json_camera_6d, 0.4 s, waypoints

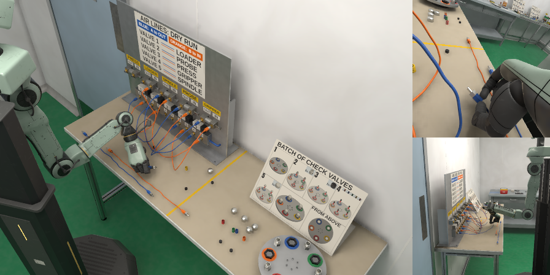R -273 149 1908, 26 66 70, 16 69 -71, 0, tips 23 41 128, 25 68 130, 8 53 81, -13 50 72. Base. Camera 1464, 0 -71 -70
{"arm": {"position": [-0.273, 0.149, 1.908], "rotation": [0.953, -0.295, -0.073, 0.160, 0.689, -0.707], "gripper": 0.000, "thumb": [0.023, 0.041, 0.128], "index": [0.025, 0.068, 0.130], "middle": [0.008, 0.053, 0.081], "ring": [-0.013, 0.050, 0.072]}, "base": [0.000, 0.000, 0.000]}

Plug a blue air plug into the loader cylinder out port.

{"arm": {"position": [-0.274, 0.145, 1.905], "rotation": [0.955, -0.290, -0.067, 0.160, 0.690, -0.706], "gripper": 0.000, "thumb": [0.023, 0.050, 0.125], "index": [0.026, 0.060, 0.127], "middle": [0.008, 0.054, 0.078], "ring": [-0.013, 0.051, 0.069]}, "base": [0.000, 0.000, 0.000]}
